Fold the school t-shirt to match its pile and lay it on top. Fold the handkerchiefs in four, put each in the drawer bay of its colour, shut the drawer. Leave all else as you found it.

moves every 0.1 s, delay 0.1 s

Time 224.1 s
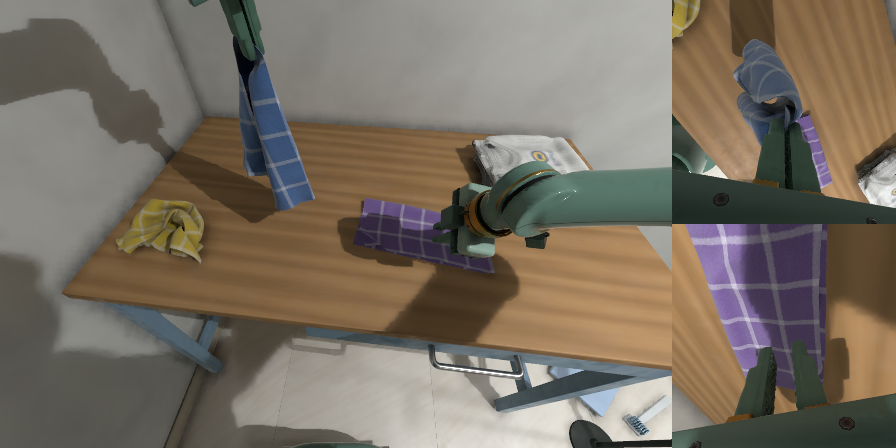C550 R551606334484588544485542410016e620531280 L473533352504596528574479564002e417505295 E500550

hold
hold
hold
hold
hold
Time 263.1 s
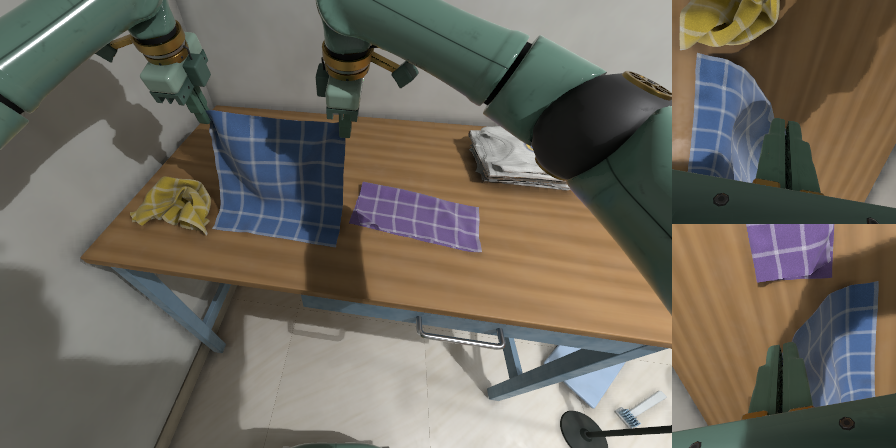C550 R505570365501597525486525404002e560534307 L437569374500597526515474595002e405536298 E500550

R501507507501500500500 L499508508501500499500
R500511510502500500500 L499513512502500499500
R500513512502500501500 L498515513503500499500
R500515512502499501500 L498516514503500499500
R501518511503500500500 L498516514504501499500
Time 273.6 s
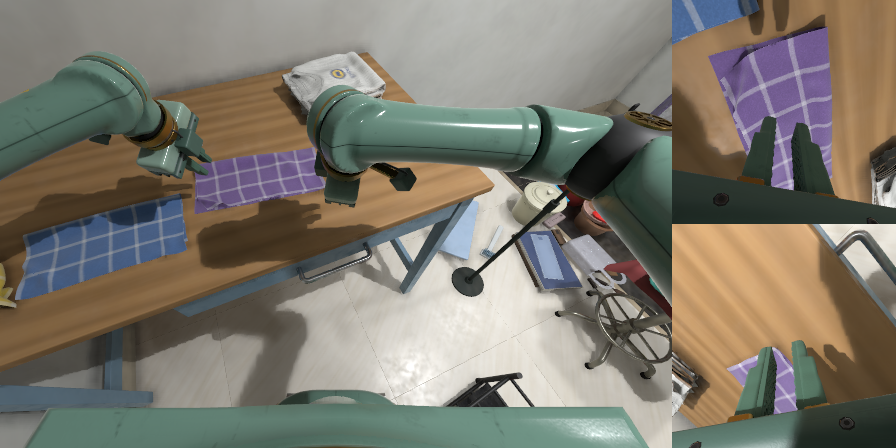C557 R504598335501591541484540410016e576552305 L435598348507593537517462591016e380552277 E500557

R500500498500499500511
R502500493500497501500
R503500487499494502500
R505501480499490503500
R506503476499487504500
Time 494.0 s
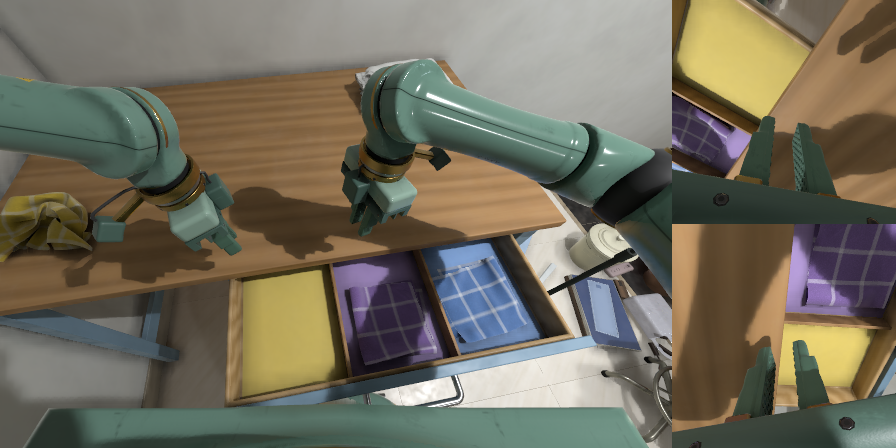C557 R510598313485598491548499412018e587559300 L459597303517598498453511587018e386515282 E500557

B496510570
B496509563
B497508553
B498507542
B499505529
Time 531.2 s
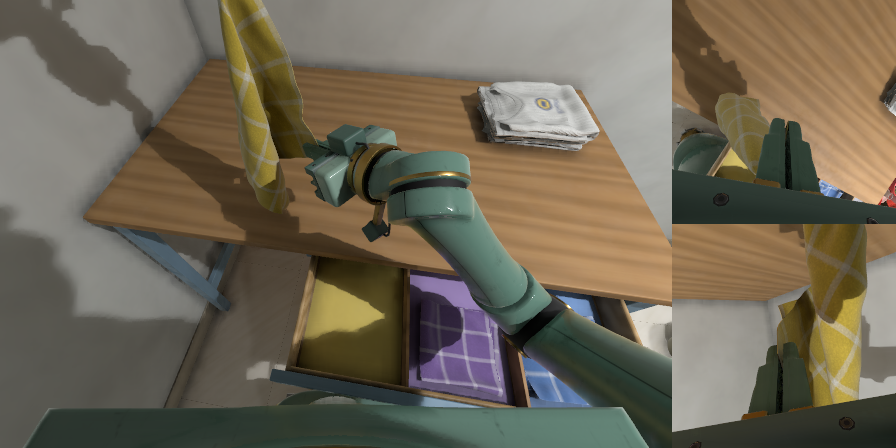C557 R492571332441540570425507434002e573599274 L474525346519593531593473524002e410513298 E500557

R532488491494496488500 L511500495497489498500
R531487492493496488500 L510501494497488498500
R530488493493496487500 L511502494497488498500
R530488493493496486500 L511503494497489498500
R529488493493496487500 L511505495496489498500
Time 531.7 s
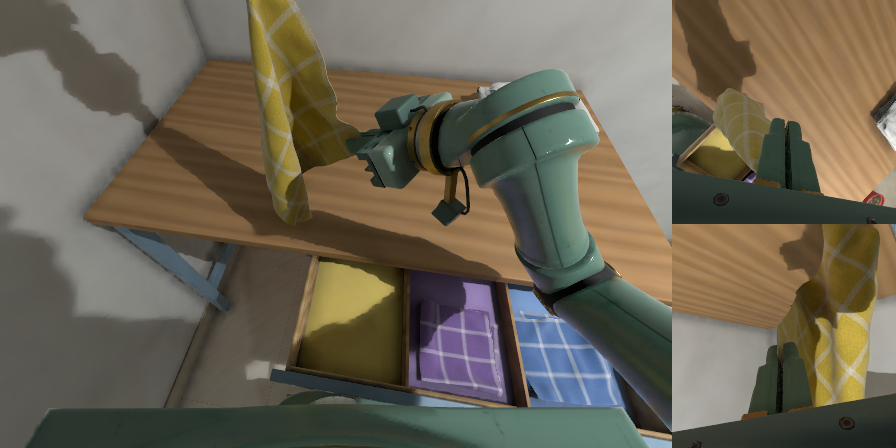C557 R508565328447559561433515427002e584588284 L480526344516594529585472544002e414508298 E500557

R529489493493496487500 L511506495496488498500
R529490493493496487500 L512508495497488498500
R529491492493496487500 L512510494497489498500
R528492493493496487500e524465503 L511512494497489498500
R527492494493496487500e520467502 L511512494497488498500
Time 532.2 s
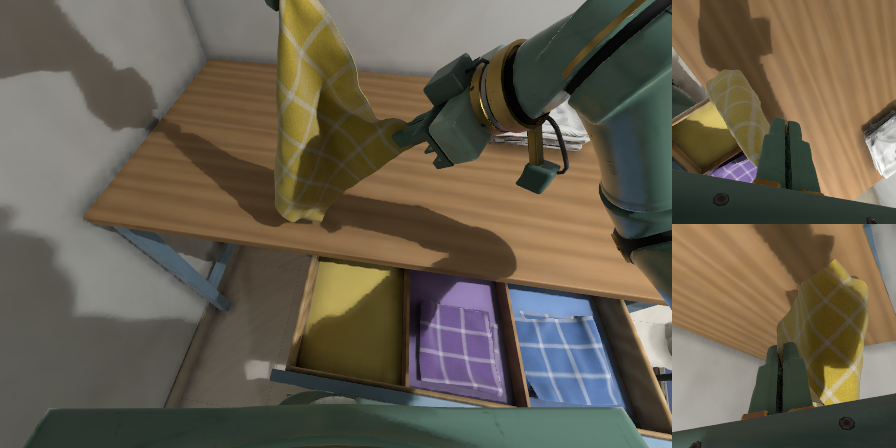C557 R523560324459576550443521421002e600566291 L486530342514595526573472563002e417506299 E500557

R526493494493496487500 L511514495497488499500
R525493495493496488500 L511516495497489499500
R524494495494496488500 L511517494497489498500
R523496495494496488500 L511518494497488498500
R521497496494495487500 L511520495497488498500
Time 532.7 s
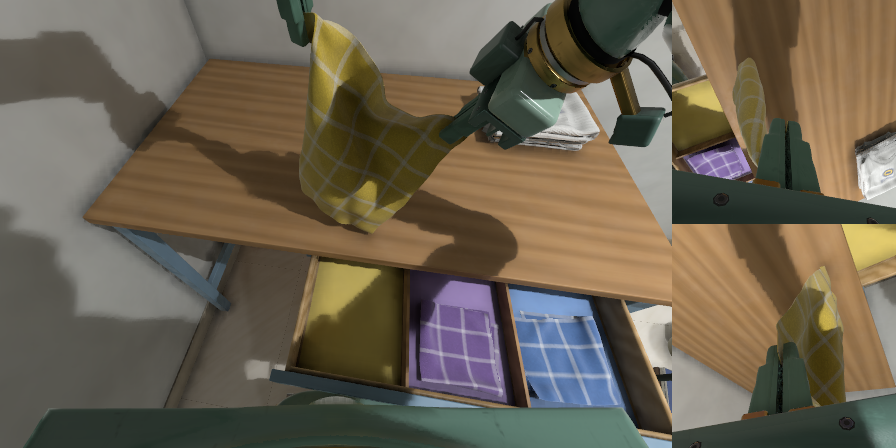C557 R537556321475589537454523414002e609549291 L492538339511596524557474578002e421506300 E500557

R519497497493496487500e509471497 L511521495497489498500
R517498498494496488500e507471496 L510520494497490498500
R515498498495496489500e506473496 L510518495497490498500
R514498498495497491500e504477496 L509517495497491498500
R511498499496498492500e503481497 L508516496498492499500
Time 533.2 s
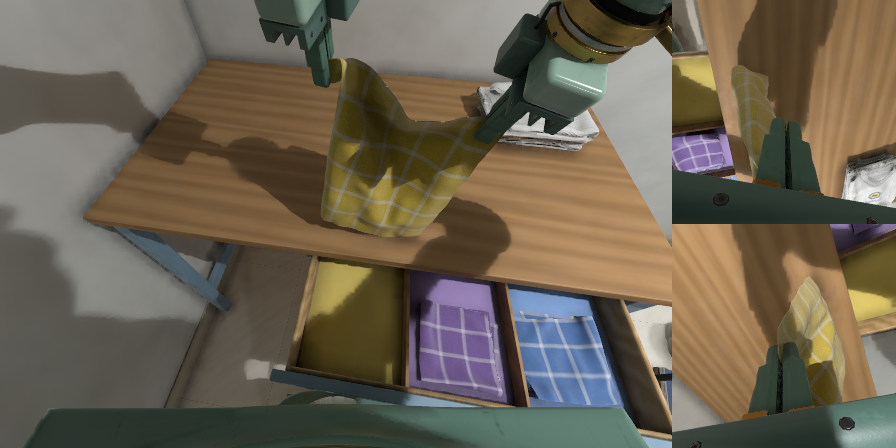C557 R547555320493596526466522409002e614535289 L497549337510597521539477589002e425509302 E500557

R509498499497498493500e501485498 L506512497499494499500
R507499499498498494500e500488499 L505509497499495499500
R504499499498499497500 L503505498499497499500
hold
hold
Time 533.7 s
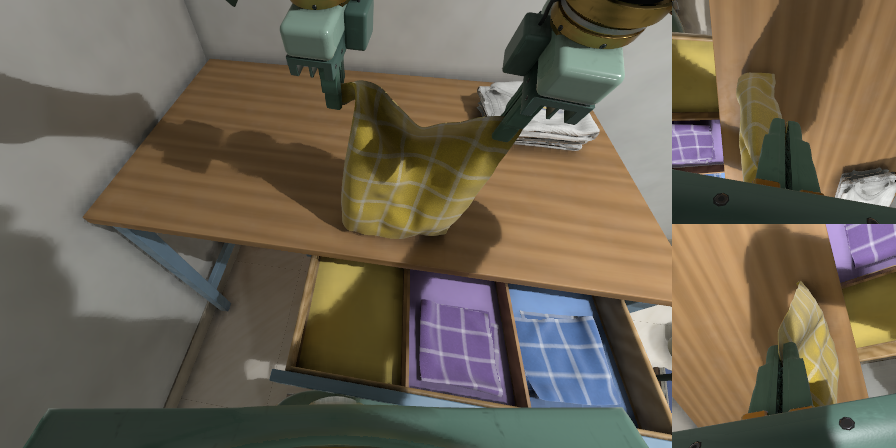C557 R551555320503598520472520406002e614528288 L500555335509598519529479593002e427511303 E500557

hold
hold
hold
hold
hold
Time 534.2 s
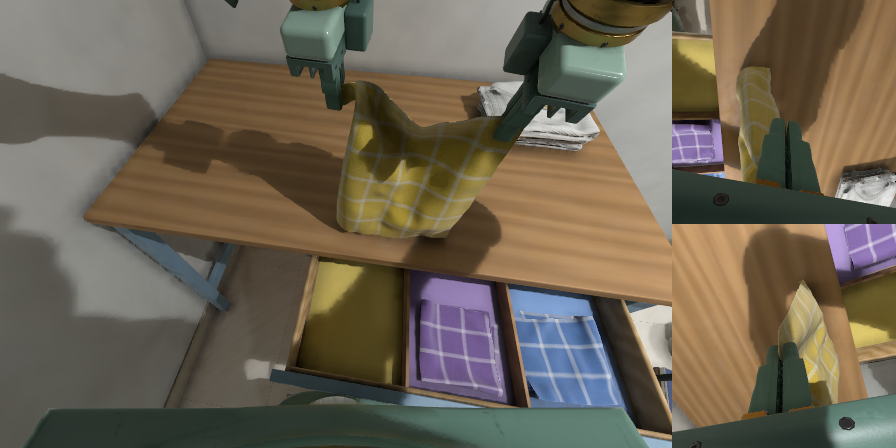C557 R551555320503598520472520406002e614528288 L500555335509598519529479593002e427511303 E500557

hold
hold
hold
hold
hold
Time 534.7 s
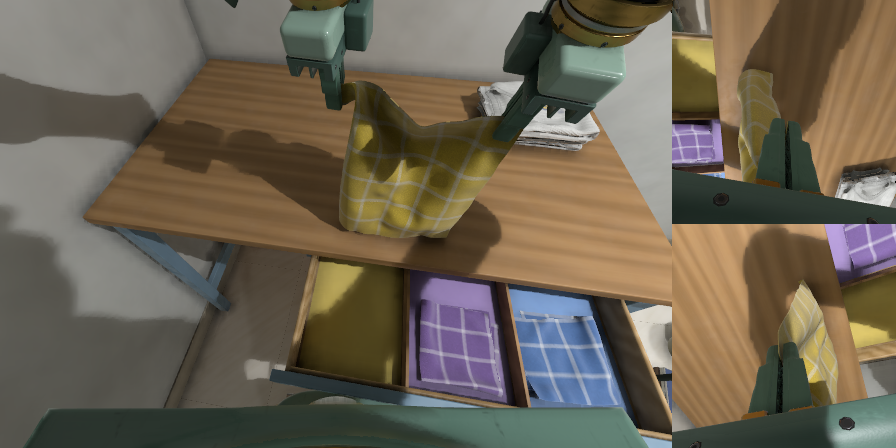C557 R551555320503598520472520406002e614528288 L500555335509598519529479593002e427511303 E500557

hold
hold
hold
hold
hold
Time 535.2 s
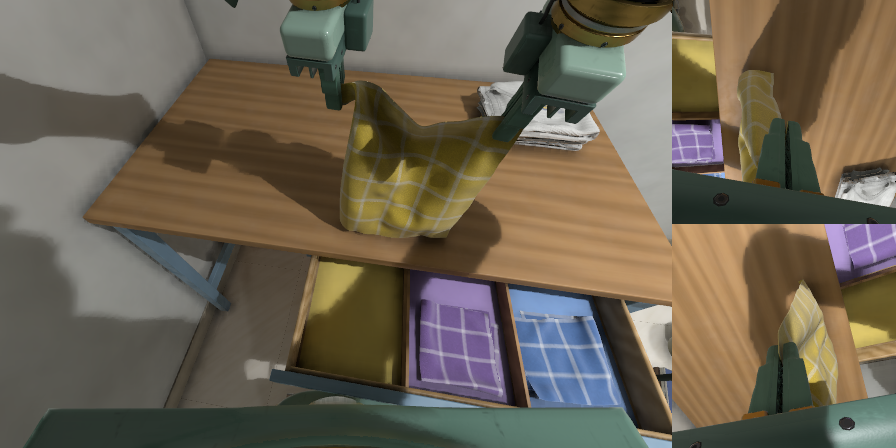C557 R551555320503598520472520406002e614528288 L500555335509598519529479593002e427511303 E500557

hold
hold
hold
hold
R501496499 L498496500
R503493499 L496493501
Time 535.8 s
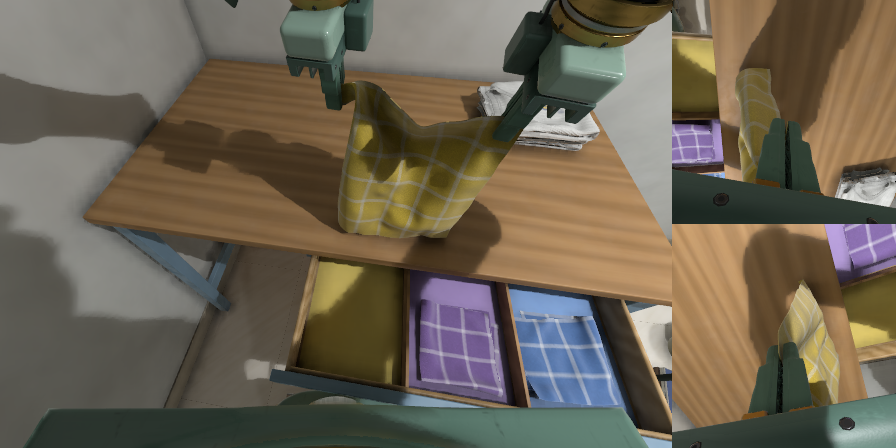C557 R551555320503598520472520406002e614528288 L500555335509598519529479593002e427511303 E500557

R505491499e504489494 L495490502
R507489499e504487493 L494488502
R507488499e504487493 L494487502
R507488499e504488493 L494487503
R507488499e504489493 L494487503
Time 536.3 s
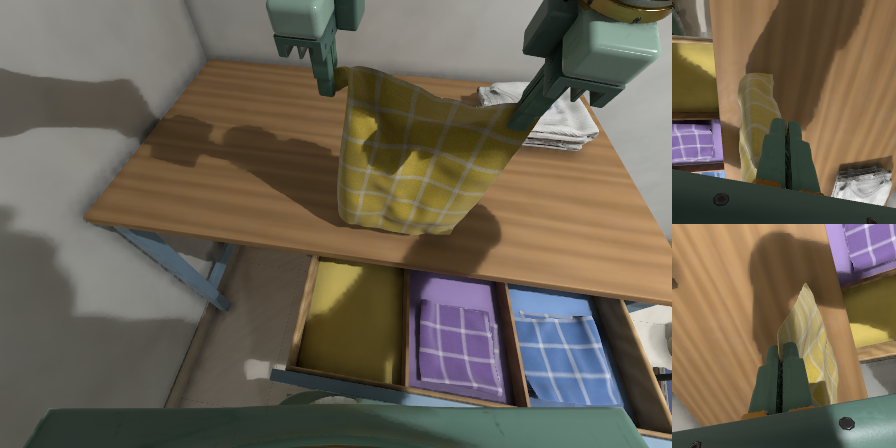C557 R554550320503598520472520406002e616523285 L498550336509598519529479593002e425508302 E500557

R507487499e503488493 L495487503
R506489499e504490493 L496489502
R504491499e503491495 L496492501
R502496499 L498496501
L499498501
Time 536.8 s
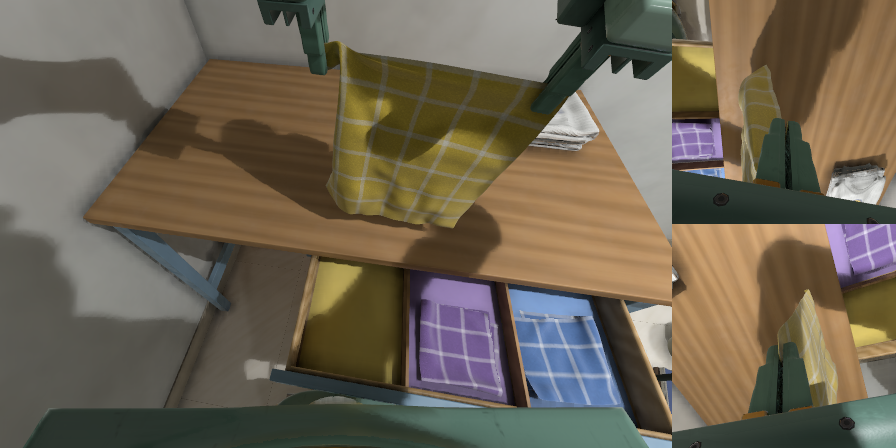C557 R557545320502598520472520406002e618517281 L495545338509598519529479593002e424506301 E500557

L499499500
hold
hold
hold
hold
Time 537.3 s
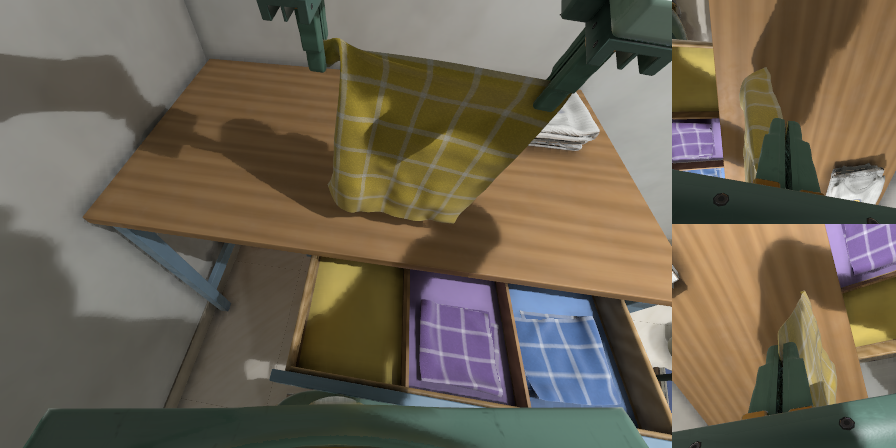C557 R557544319502598520472520406002e618517281 L495544338509598519529479593002e424505300 E500557

hold
hold
hold
hold
hold
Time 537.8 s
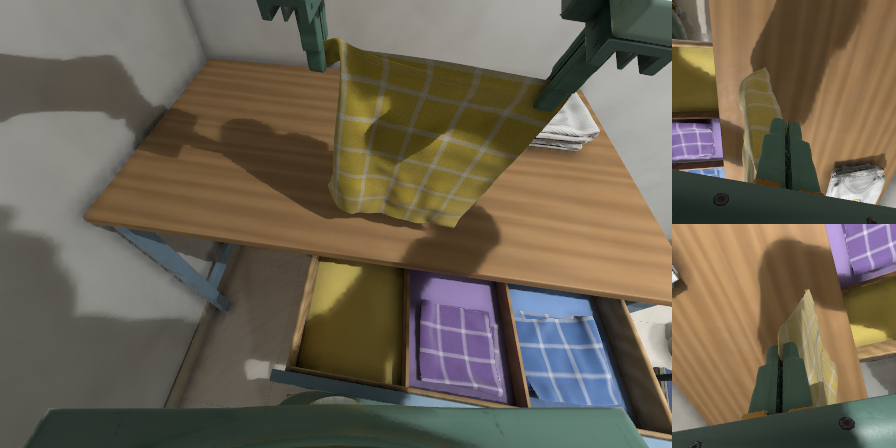C557 R557544319502598520472520406002e618517281 L495544338509598519529479593002e424505300 E500557

hold
hold
R500502497 L499503498500499501500
R499504494 L498506496501499503500
R498506491501499500500 L497509495502499504500
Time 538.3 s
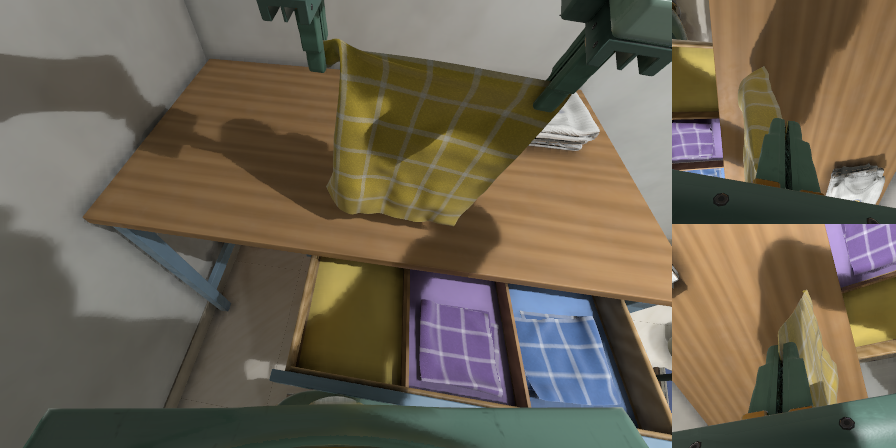C557 R557544319502598520472520406002e618517281 L495545338509598519529480594002e425505300 E500557

R497507490 L497511494502499504500
R497509491500500501500 L497514495501498505500
R497512492500500502500 L497516495501498506500
R498513494 L499517496502499507500
R498514496500499501500 L499517497502499507500
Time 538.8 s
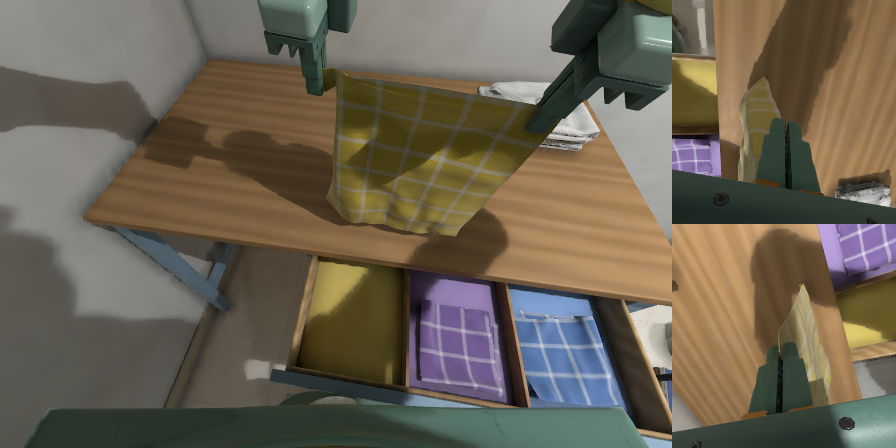C557 R556549315501598521472521406002e620519280 L494551335500598521528480594002e426505301 E500557

R499515500 L500517501502498507500
R500516503 L501518504502498506500
R501515505 L502516506502499505500
R502514507 L502513507501500503500
R503512510 L503512510
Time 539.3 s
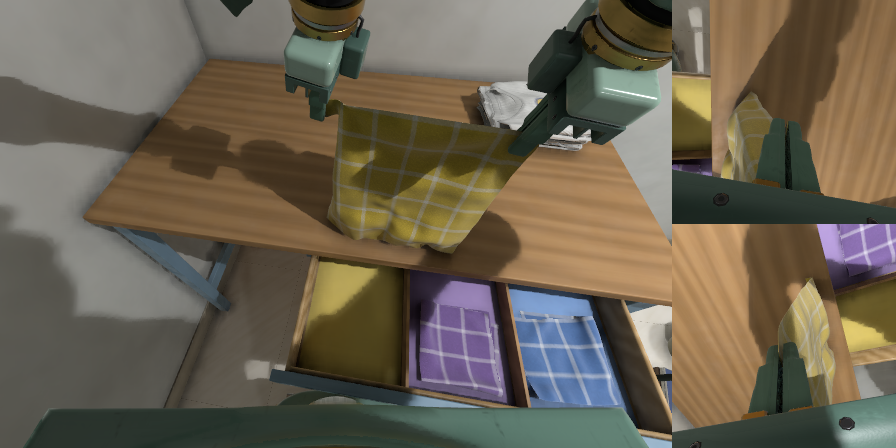C557 R555557316500598521472520406002e620525280 L494560336488596524529480594002e431507302 E500557

R504510513 L504511513501500501500
R505510514 L505509514
R505509514 L504509513
R505509514 L504508513
R504509514 L505508514
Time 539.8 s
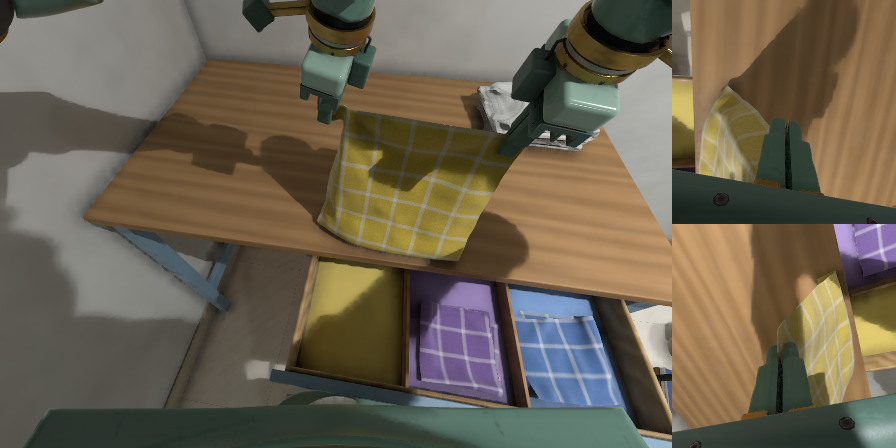C557 R558563323500598521472520406002e620530281 L496566343486596525529480594002e436512305 E500557

R504509514 L505508514
R505509514 L505508513
R504508513e499513502 L504506514
R504507514 L504506515
R504506514 L504506515
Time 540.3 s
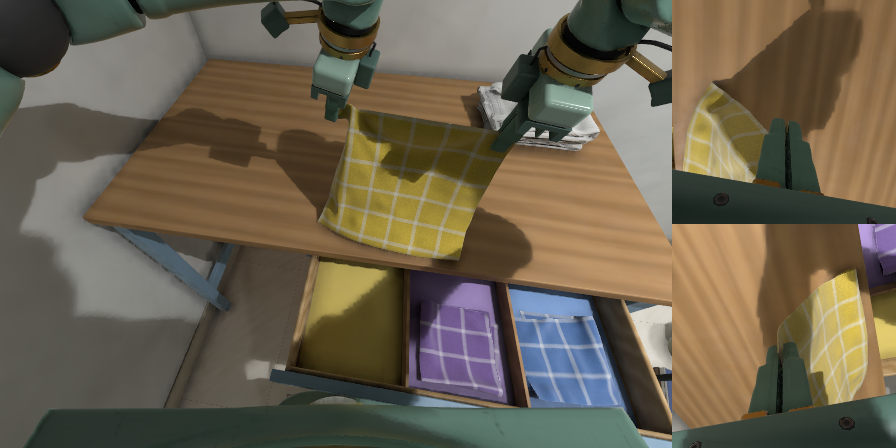C557 R560568330500598521472520406002e620536283 L499571351486596525529480594002e441518306 E500557

R504505514 L504506515
R504505513 L504505514
R504505513 L504504513
R504503511 L504504511
R503503510 L503503509
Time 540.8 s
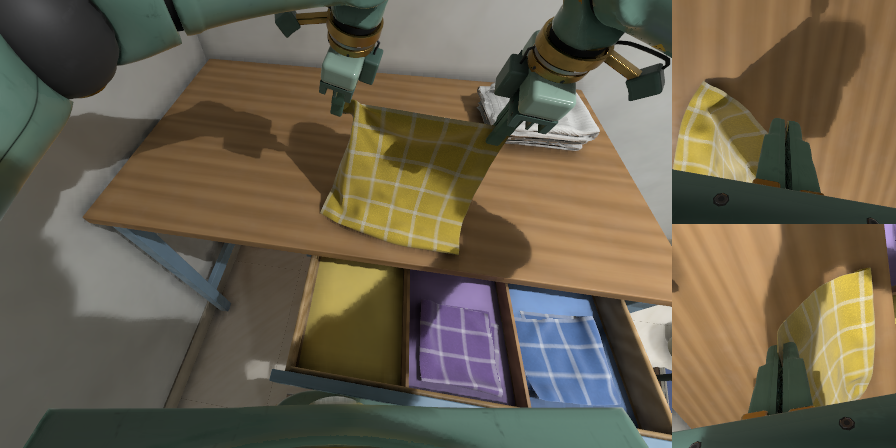C557 R562572338500598521472520406002e618539284 L501574359486596525529480594002e447522307 E500557

R502502507 L502502507
R502501506 L502502506
hold
hold
hold
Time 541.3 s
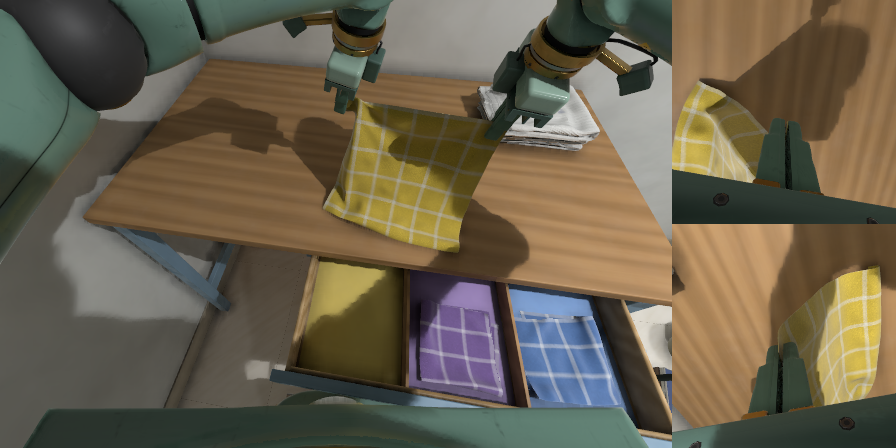C557 R564573342500598521472520406002e617540285 L502576363486596525529479593002e451524307 E500557

hold
hold
hold
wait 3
R501498503501500500500 L501498503
R502496507502500500500 L502496507501500498500
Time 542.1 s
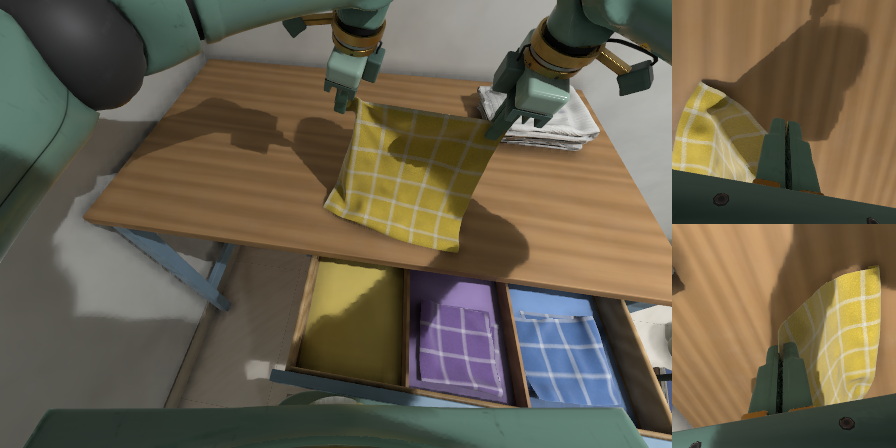C557 R564573342500598521472520406002e617540285 L502576363486596525529479593002e450524307 E500557

R503494511503500499500 L504494510502500497500
R504493513504500499500 L504492512503501496500
R505492514504500499500 L505491513504501495500
R505492514504500499500 L504491514504501495500
R504491514505500498500 L504492514503501496500
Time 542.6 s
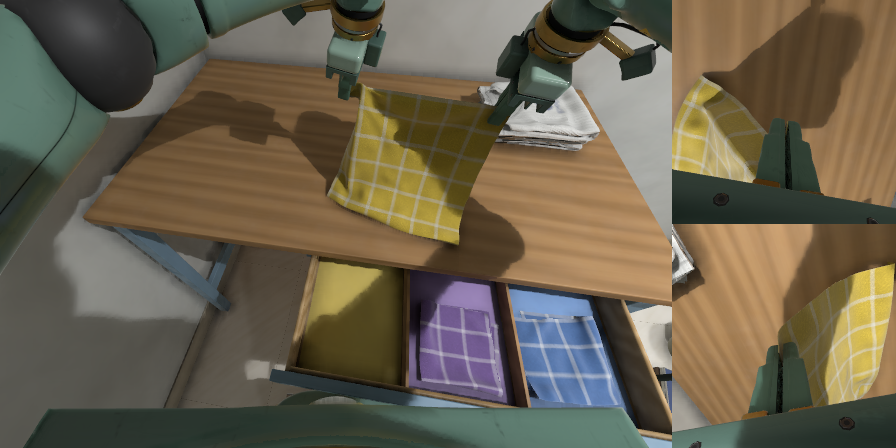C557 R566570349501596527473526407002e615540287 L504572369493595530528474592002e452524306 E500557

R503492514504500499500 L504492513503501496500
R504494512503500499500 L503492512503501496500
R503496509503500499500 L502493510502500497500
R502497505 L501496505
L500498501501500500500
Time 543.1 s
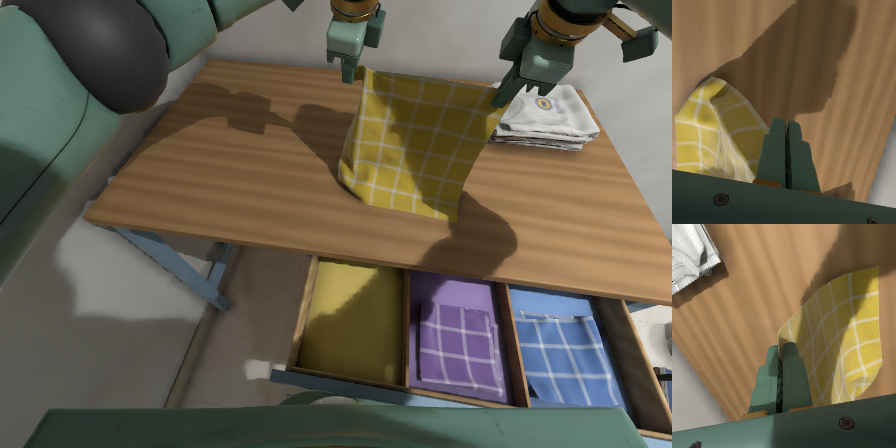C557 R567567355503595532473532409002e614540288 L506569376499594533528469591002e455525306 E500557

hold
hold
hold
hold
hold
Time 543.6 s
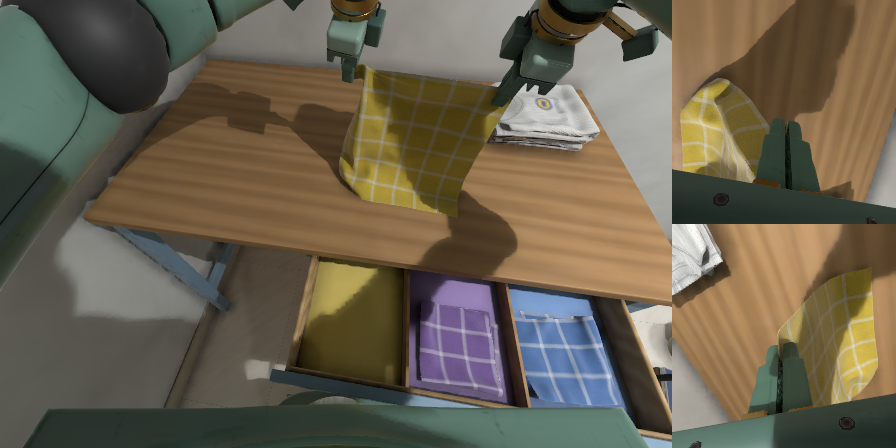C557 R567567355503595532473532409002e613540288 L506568376499594534528468591002e456524306 E500557

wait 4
R500496498 L500496499
R500493497 L500493498
R499491496 L499491497
R499489496499500500500 L499491496499500501500
R499487495 L499490496
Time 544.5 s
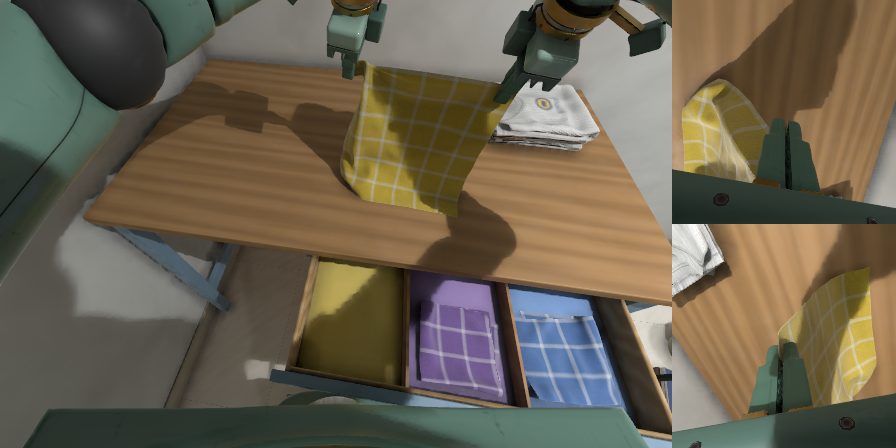C557 R567564355503595532473532409002e614539288 L506566375499594534528468591002e455523306 E500557

R498487494499500501500 L499488495499500501500
R498486494498500501500 L498487494499499501500
R499485493 L498487492499499501500
R498485492499500500500 L497488491499500502500
R498485491499500500500 L497487490499500502500
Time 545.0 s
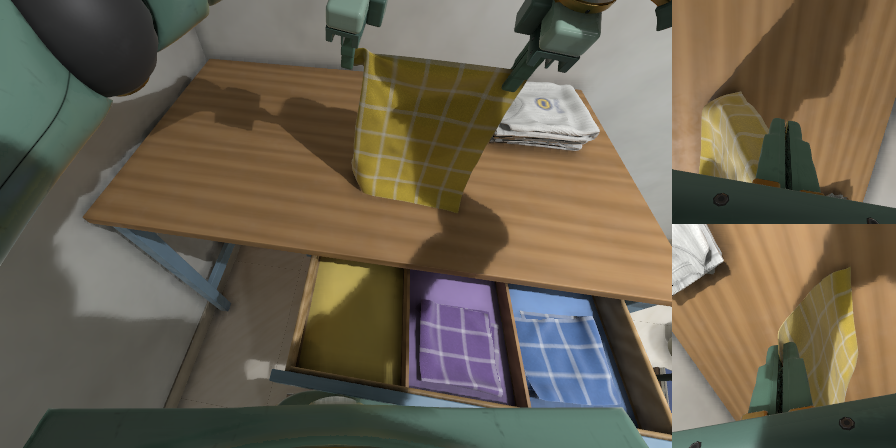C557 R567558352502595530473529408002e614533288 L505560373497595532528470591002e455520305 E500557

R498487490498500500500 L497487489499499501500
R497488489498500500500 L497489487498499501500
R496489487498499501500 L496490485498499502500
R496490484498499501500 L495490483498499502500
R495490481498499501500 L494491480498498501500
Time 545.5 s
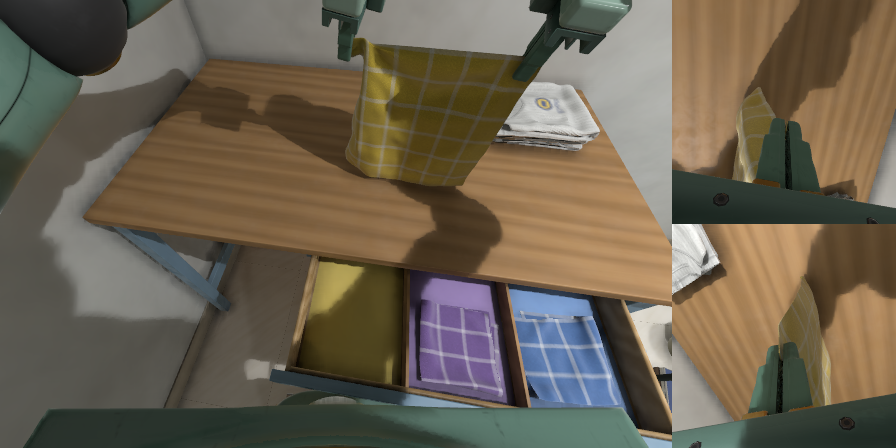C557 R565551346501596527473527408002e614528287 L504554366494595530528473592002e452516305 E500557

R494491480498498500500 L492491478498498501500
R493492479498498500500 L492491476498498502500e484484496
R493492478497498501500 L492492475498498502500
R494494477 L492493473497498501500
R493496477498499500500 L492494473497498501500
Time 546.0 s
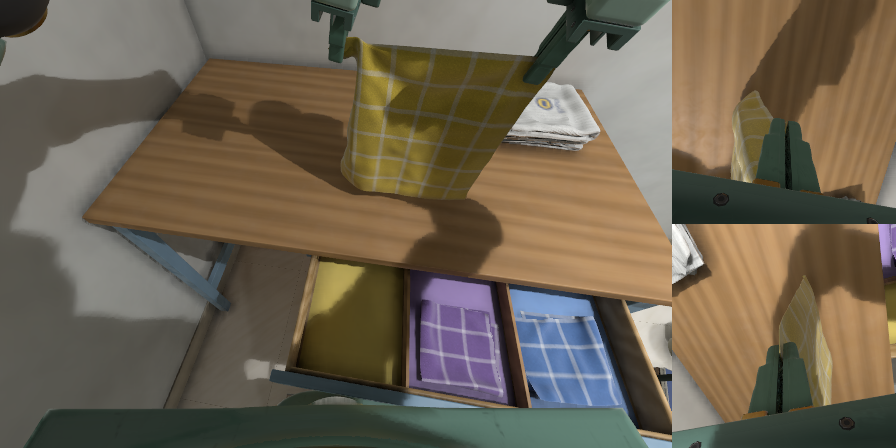C557 R562546336500597524475523406002e617522284 L500550355490596527526476594002e444509303 E500557

R493498477498498500500 L492495473498498502500
R493498478497498501500 L493497474498498502500
R493500478 L493499474498498501500
R493500479498499500500 L492500474498499500500
R493500478498498500500e501499498 L491501474497499500500
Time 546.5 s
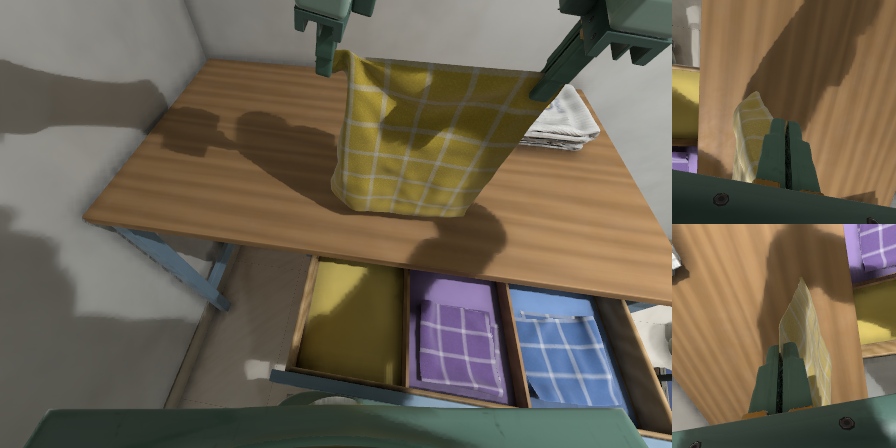C557 R558545324498598521477520405002e619519281 L496548341487596524523479595002e436502301 E500557

R494499478 L491501474
R495500477499499501500 L492501474498498501500
R494499477498498501500 L493502474498498501500
R493499478498498500500 L494502475498498500500
R494500480498499500500 L494502476498498500500
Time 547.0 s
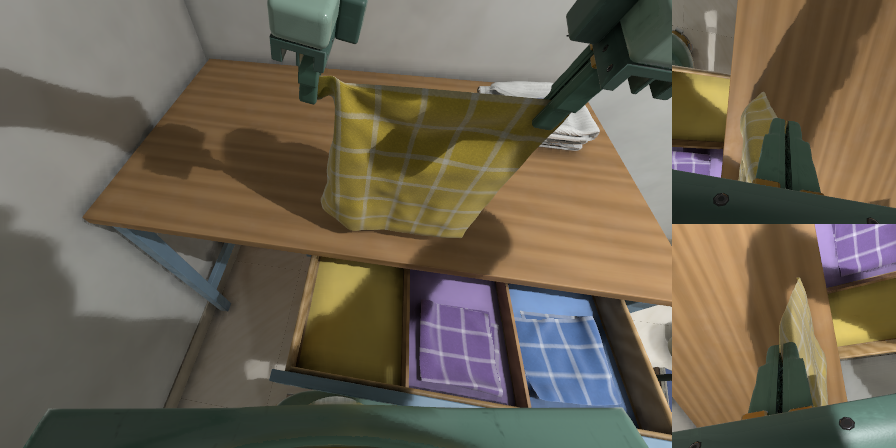C557 R555546313497598519480518404002e620518279 L492549328486597521521482596002e429498298 E500557

R494501481498499500500 L494501477
R495502481498498500500 L495502478498499501500
R495505481 L494505479498499501500
R494509482498499501500 L494509480498499502500
R494513483498499501500 L494512481498499502500
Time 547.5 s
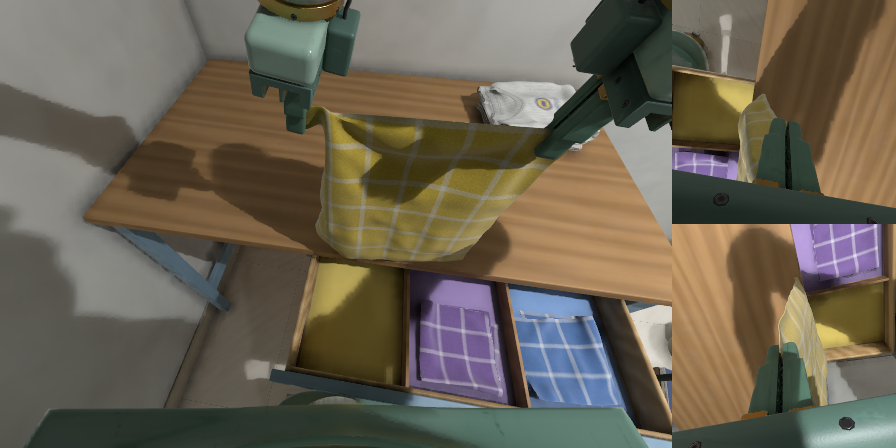C557 R552547303497599516482515403002e621516277 L489551316485597518519485597002e425495295 E500557

R496515485498499501500 L495514484498499502500
R497515489498499500500 L497515488498499502500
R498514493 L498515492
R499514497 L498514496
R499513499 L499513499500499500500
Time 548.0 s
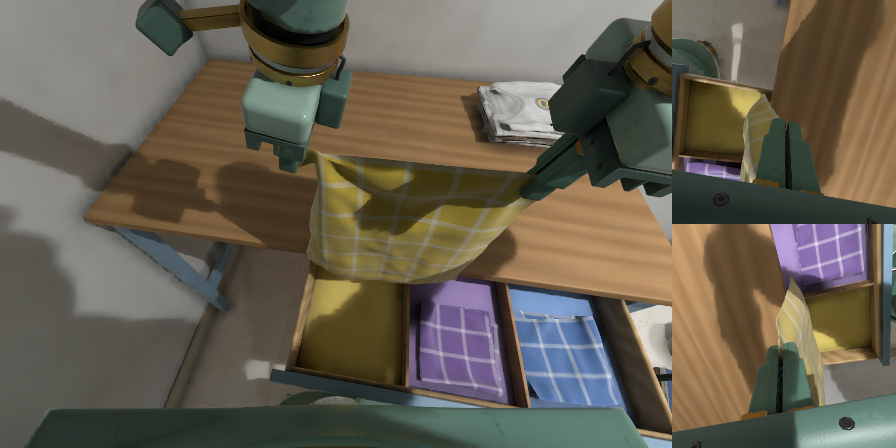C557 R550555296496599513483512402002e621519278 L487558309482597515518488598002e425496296 E500557

R500513499 L500513500e501510506
R501512499 L501512500e501512507
R501512500 L501511500e501509505
R500511501 L500510500
R500509501 L500509501
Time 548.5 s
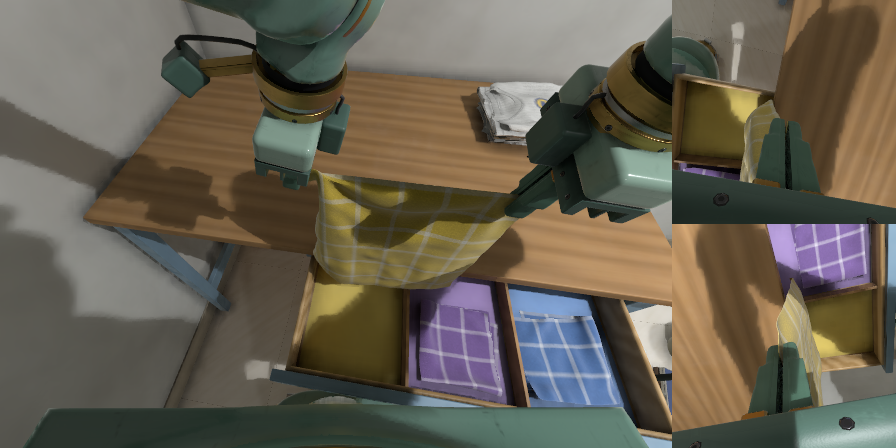C557 R550562296496599513483512402002e622524278 L487565309481597515517488598002e425501299 E500557

R500507500 L500507501
L500504500
hold
hold
hold
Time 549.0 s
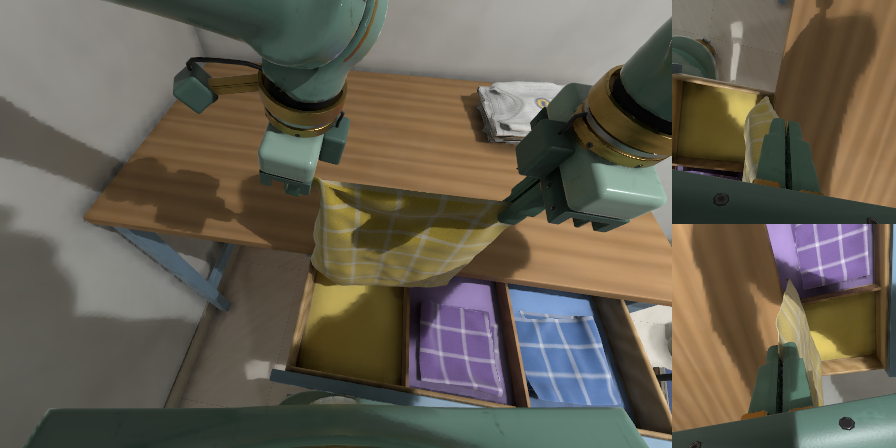C557 R550565296496599513483512402002e623526278 L487568309482597515517488598002e425503299 E500557

hold
hold
hold
hold
hold
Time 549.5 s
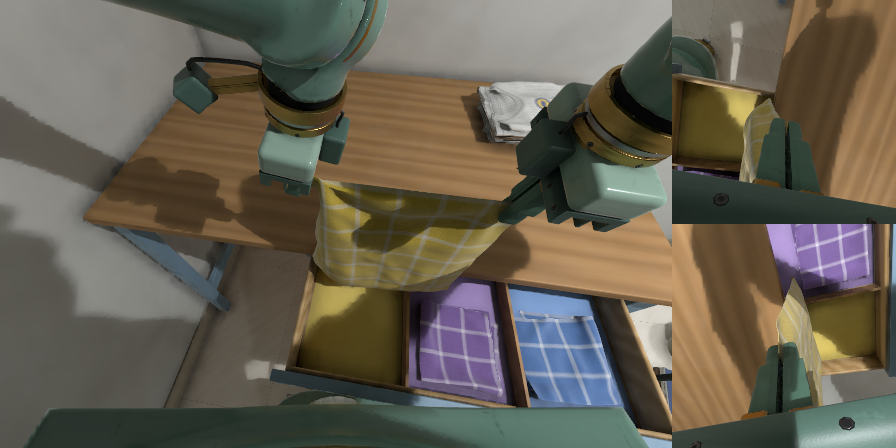C557 R550565296496599513483512402002e623526278 L487568309482597515517488598002e425503299 E500557

hold
hold
hold
hold
R500500502 L500500502
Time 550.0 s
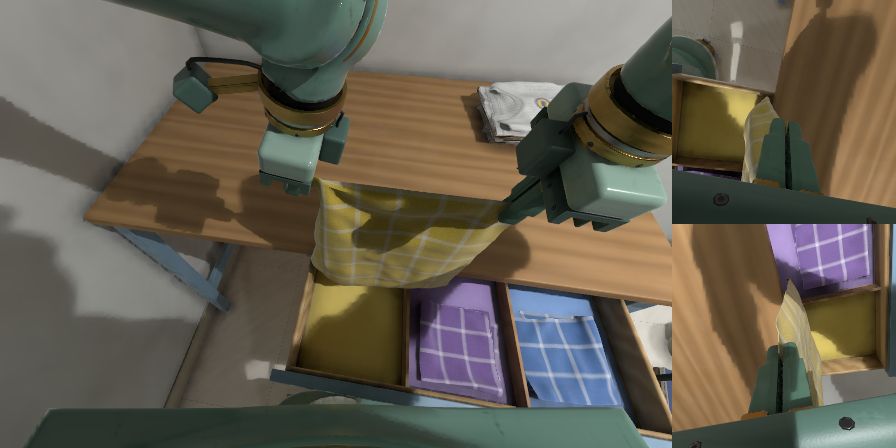C557 R550565296496599513483512402002e623526278 L487568309482597515517488598002e425503299 E500557

R501500504 L501500504
R501500506 L501500507
R502499507 L502500508500501500500
R502499509 L502500510501501500500
R502500511501501500500 L502500512
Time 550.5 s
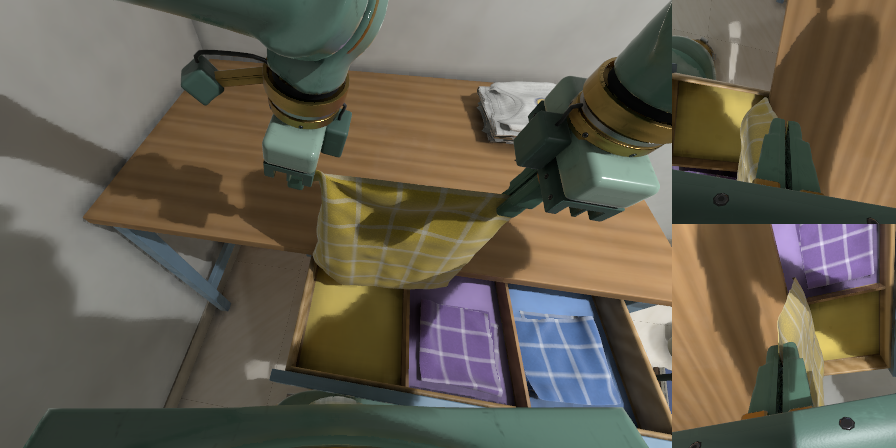C557 R551565299496599513483512402002e622526278 L487569312482597515518488598002e426503300 E500557

R502501511 L502500513
R502501512501501500500 L503501513
R502501513 L503501514501501500500
R503501514 L503501516
R504502515501501500500e499507502 L503502517501501499500
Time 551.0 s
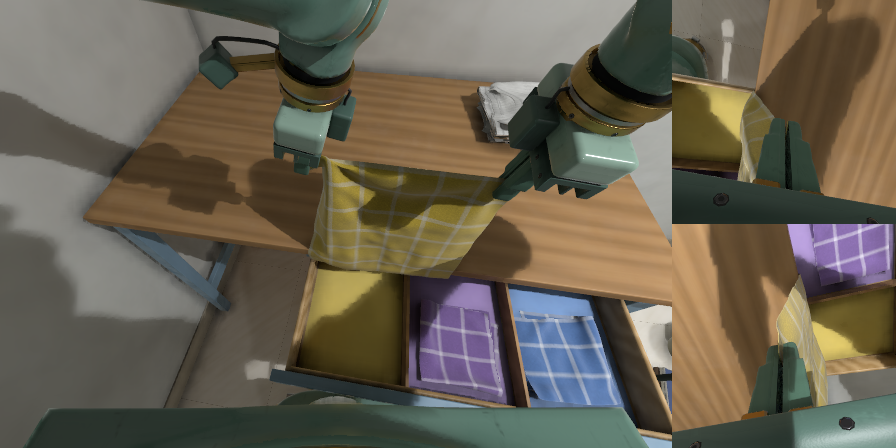C557 R552566306496599514482513402002e622528279 L489569320482597516519487597002e427506301 E500557

R504502516502501500500e499508502 L504502518502501499500
R504502516502501500500e497507503 L504502519502501500500
R503501516502501500500 L504502519502501500500
R503502516502501500500 L505503519502501500500
R503502516501501499500 L506502519502502499500
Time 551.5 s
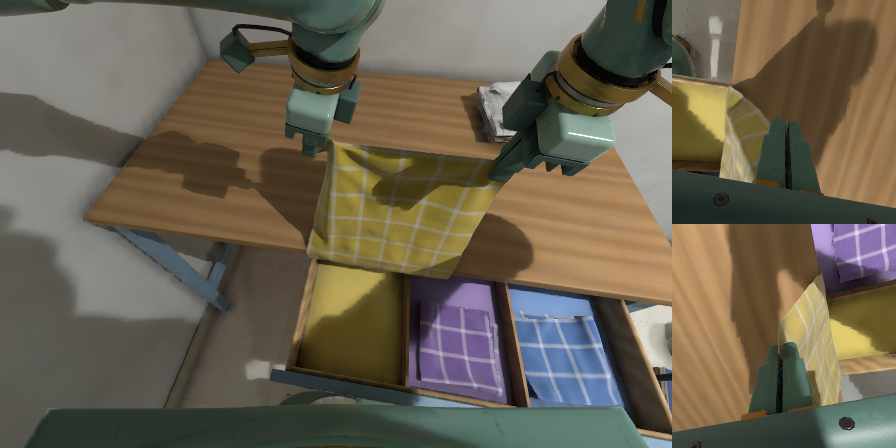C557 R554567315496599516480515403002e621531280 L491570330482597519520485597002e430510303 E500557

R504503517501502499500 L506502520
R504503517502502500500 L505502520501502499500
R505502517502502500500 L505502520502502499500
R505501516502501500500 L506501520502502498500
R504501516502502499500 L506501520502502498500
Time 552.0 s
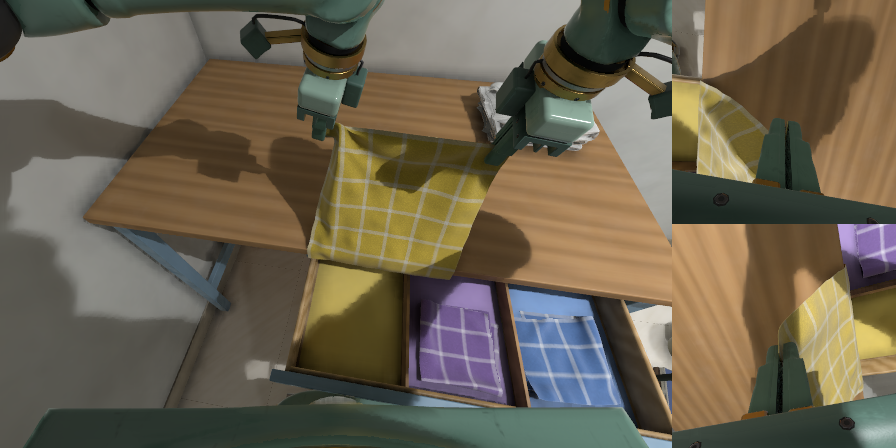C557 R556569324498598518477517404002e620533282 L494572341484596522523482596002e434515305 E500557

R504501516502502499500 L505501520502502498500
R505501516503502499500 L505501520502502498500
R505501516 L505502520502502498500
R505502516502501500500 L506502519502502499500
R505502516502502500500 L506502518502502499500
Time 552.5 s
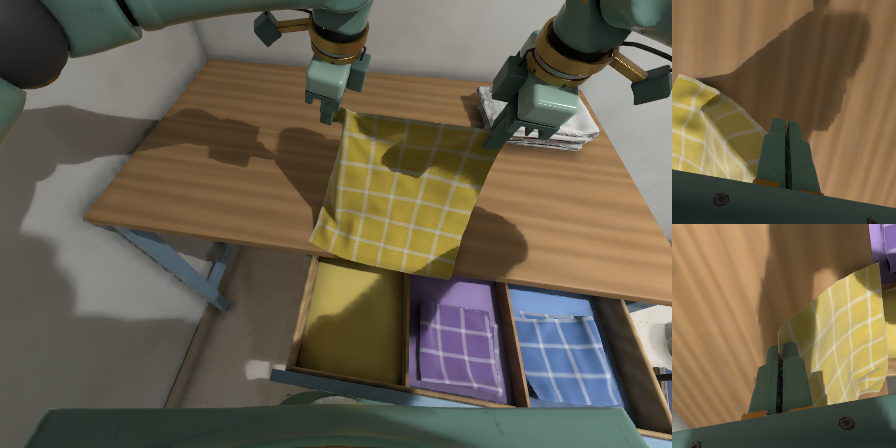C557 R559569333499598522475521405002e618535284 L497573352488596524526480594002e437520307 E500557

R505502515502502500500 L505502517503501498500
R504502514503501499500 L504502516
R504503513 L504501515502501498500
R504503512502500499500 L505501513502501498500
R504502511 L504502512502501498500
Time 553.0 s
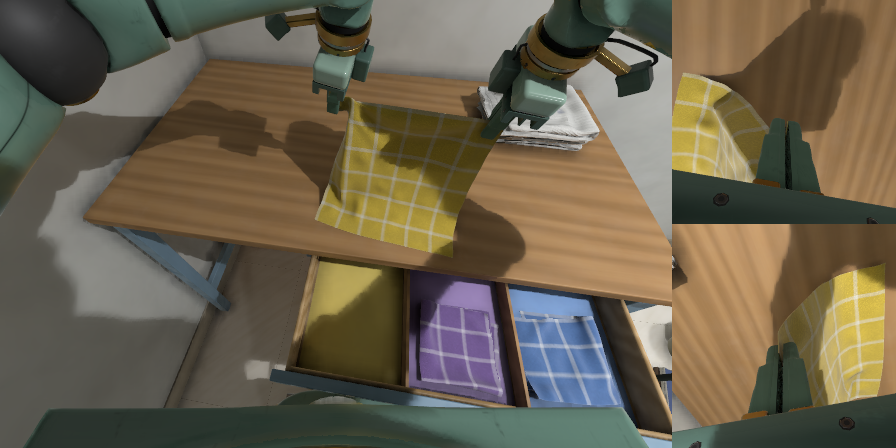C557 R561571341501597525473524407002e617537285 L499574361492596527527476593002e442524307 E500557

R503501509502501500500 L503501511
R502501509502501500500 L503501510501501499500
R502501507 L503502508
R502501506 L502502507501500499500
R502500505501500500500 L502501505502500499500
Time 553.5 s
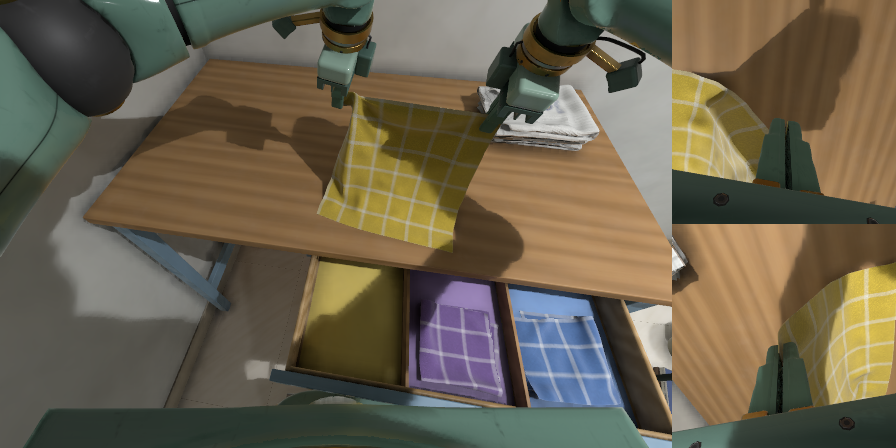C557 R563572346501596527473526407002e616539286 L501576367493596529528474592002e446526307 E500557

R501500502
L500499500
hold
hold
hold
